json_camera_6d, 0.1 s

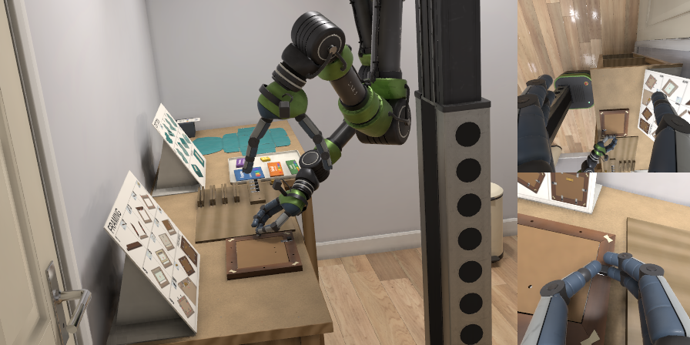R 2 152 1832, -79 61 7, -27 -45 85, 4, tips 0 -12 145, 12 8 146, -12 11 147. L 53 -17 1219, 9 96 26, -99 6 10, 126, tips 0 75 145, 12 -74 147, -12 -74 147. Base. Camera 1502, -11 -95 -28
{"right": {"position": [0.002, 0.152, 1.832], "rotation": [-0.553, -0.648, -0.524, -0.273, -0.454, 0.848], "gripper": 0.004, "thumb": [0.000, -0.012, 0.145], "index": [0.012, 0.008, 0.146], "middle": [-0.012, 0.011, 0.147]}, "left": {"position": [0.053, -0.017, 1.219], "rotation": [-0.082, 0.268, -0.960, -0.993, 0.062, 0.102], "gripper": 0.126, "thumb": [0.000, 0.075, 0.145], "index": [0.012, -0.074, 0.147], "middle": [-0.012, -0.074, 0.147]}, "base": [0.000, 0.000, 0.000]}

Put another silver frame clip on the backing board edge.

{"right": {"position": [0.002, 0.154, 1.833], "rotation": [-0.553, -0.647, -0.525, -0.274, -0.454, 0.848], "gripper": 0.000, "thumb": [0.000, -0.009, 0.145], "index": [0.012, 0.008, 0.146], "middle": [-0.012, 0.006, 0.145]}, "left": {"position": [0.053, -0.017, 1.219], "rotation": [-0.082, 0.268, -0.960, -0.993, 0.062, 0.102], "gripper": 0.126, "thumb": [0.000, 0.075, 0.145], "index": [0.012, -0.074, 0.147], "middle": [-0.012, -0.074, 0.147]}, "base": [0.000, 0.000, 0.000]}
